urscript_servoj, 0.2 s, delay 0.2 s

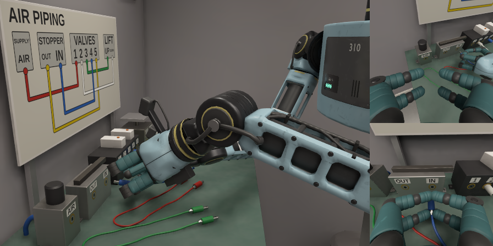R joints 24 -8 -40 80 -47 -67 153, 624 -35 57, 88 -24 -41, -26 -96 0, 0, tips 19 -4 110, 19 6 110, -19 10 110, -19 -9 110. L joints 37 50 -35 106 63 -51 88, 599 172 152, 65 -50 -57, -61 -79 1, 22, tips 19 19 109, 19 -19 109, -19 -19 109, -19 19 109. Torso joints 705. Base. Camera 561 695 380, -11 -96 -25, -99 11 0
servoj([0.4168, -0.1357, -0.6950, 1.3956, -0.8175, -1.1652, 2.6709]) # right
rq_move(255) # right
set_thumb([0.019, -0.004, 0.110]) # right
set_index([0.019, 0.006, 0.110]) # right
set_middle([-0.019, 0.010, 0.110]) # right
set_ring([-0.019, -0.009, 0.110]) # right
servoj([0.6442, 0.8763, -0.6089, 1.8587, 1.1080, -0.8961, 1.5443]) # left
rq_move(205) # left
set_thumb([0.019, 0.019, 0.109]) # left
set_index([0.019, -0.019, 0.109]) # left
set_middle([-0.019, -0.019, 0.109]) # left
set_ring([-0.019, 0.019, 0.109]) # left
set_torso([0.705])
set_base([0.000, 0.000, 0.0000])

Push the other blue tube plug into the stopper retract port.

servoj([0.4361, -0.1567, -0.6882, 1.3495, -0.8416, -1.1802, 2.7016]) # right
set_thumb([0.019, 0.005, 0.102]) # right
set_index([0.019, -0.008, 0.099]) # right
set_middle([-0.019, -0.005, 0.099]) # right
set_ring([-0.019, 0.004, 0.099]) # right
set_ring([-0.019, 0.020, 0.109]) # left
